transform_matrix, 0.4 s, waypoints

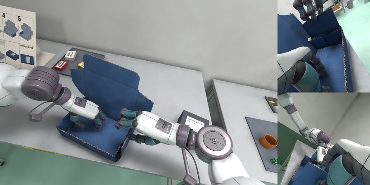R 668 -117 144, -2 60 -80, -3 80 60, 44, tips 21 26 153, 29 91 155, 5 90 155. L 663 58 23, 0 0 -100, -55 84 0, 34, tips 21 -30 153, 30 -84 155, 6 -85 155. Base. Camera 454 -207 599, 63 23 -74, 46 -88 13
right matrix: -1.000 -0.025 -0.018 0.668 -0.031 0.799 0.600 -0.117 -0.001 0.600 -0.800 0.144; gripper: 0.044; thumb: 0.021 0.026 0.153; index: 0.029 0.091 0.155; middle: 0.005 0.090 0.155
left matrix: -0.838 -0.546 0.002 0.663 -0.546 0.838 -0.001 0.058 -0.001 -0.002 -1.000 0.023; gripper: 0.034; thumb: 0.021 -0.030 0.153; index: 0.030 -0.084 0.155; middle: 0.006 -0.085 0.155
base: 0.000 0.000 0.000

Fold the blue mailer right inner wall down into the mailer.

right matrix: -0.999 -0.035 -0.025 0.674 -0.043 0.800 0.598 -0.088 -0.001 0.599 -0.801 0.147; gripper: 0.043; thumb: 0.021 0.027 0.153
left matrix: -0.839 -0.544 0.001 0.663 -0.544 0.839 0.003 0.059 -0.003 0.002 -1.000 0.011; thumb: 0.021 -0.032 0.153; index: 0.030 -0.087 0.155; middle: 0.006 -0.086 0.154
